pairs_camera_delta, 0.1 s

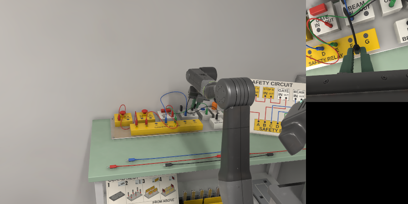R 224 18 1361, -14 63 76, 99 14 6, 13. Base. Camera 1575, 2 -91 -41

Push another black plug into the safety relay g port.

position x=+9 y=+5 z=+29 rotation rx=+8.2 ry=-2.2 rz=-3.9 grip=-13 | base forward=+0 left=+0 turn_left=+0.0
